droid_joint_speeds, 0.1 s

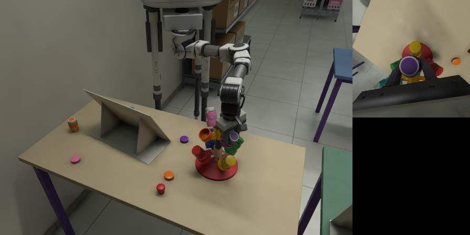R joints -45 101 93 71 84 98 127, 837 127 236, -7 14 -99, 45 -88 -16, 47. Torso joints 680. Base. Camera 1608 -149 926, -80 6 -59, 9 100 -2

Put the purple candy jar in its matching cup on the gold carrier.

[-0.04, -0.01, 0.01, 0.08, 0.01, -0.02, -0.03, 0.66, 0.000, 0.000, 0.000, 0.00]
